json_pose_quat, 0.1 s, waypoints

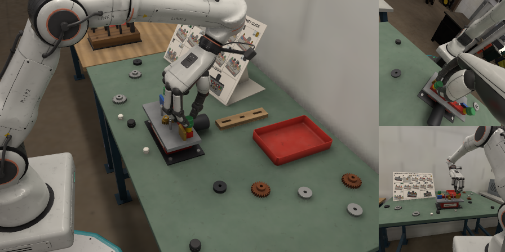R 531 95 138, 0 0 -100, -95 -33 0, 13, tips 15 48 175, 34 82 177, 8 81 177, -15 61 79, -31 59 73. Base. Camera 358 -676 755, 17 75 -64, 98 -22 0
{"arm": {"position": [0.531, 0.095, 0.138], "rotation": [0.000, 0.814, -0.580, 0.002], "gripper": 0.013, "thumb": [0.015, 0.048, 0.175], "index": [0.034, 0.082, 0.177], "middle": [0.008, 0.081, 0.177], "ring": [-0.015, 0.061, 0.079], "little": [-0.031, 0.059, 0.073]}, "base": [0.000, 0.000, 0.000]}

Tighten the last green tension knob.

{"arm": {"position": [0.531, 0.094, 0.138], "rotation": [0.001, 0.789, -0.614, 0.002], "gripper": 0.000, "thumb": [0.033, 0.077, 0.165], "index": [0.031, 0.069, 0.172], "middle": [0.008, 0.069, 0.172], "little": [-0.030, 0.059, 0.073]}, "base": [0.000, 0.001, 0.000]}
